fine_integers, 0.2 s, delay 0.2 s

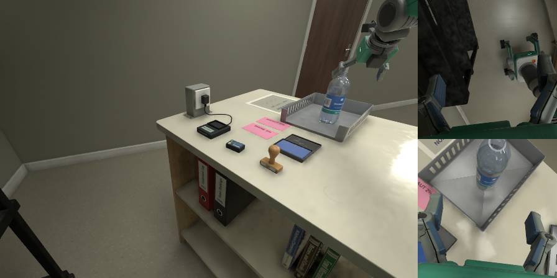R 557 -706 223, 49 -38 -78, -62 -79 0, 108. L 562 322 240, 0 0 -100, 0 -100 0, 116. Base. Head -21 30. Camera 127 -34 359, 81 -31 -50, -35 -94 0
55654,-70594,22261,26264,-9026,9143,10767,56212,32198,23988,31405,5,-29,11600,0,0,0,-3610,5217

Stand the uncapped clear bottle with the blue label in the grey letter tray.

55041,-70071,22805,26316,-9037,9024,10771,56263,32142,23979,31415,3,-27,11600,12,-9,2,-3590,5215
